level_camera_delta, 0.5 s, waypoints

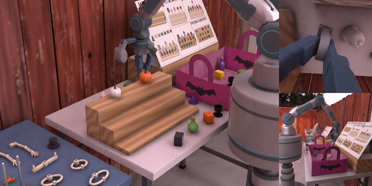R 2 758 1763, 0 100 0, -81 0 -58, 13. Base. Camera 861, 0 43 90, 100 1 0

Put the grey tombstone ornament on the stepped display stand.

R450390387500551499488 B500500500
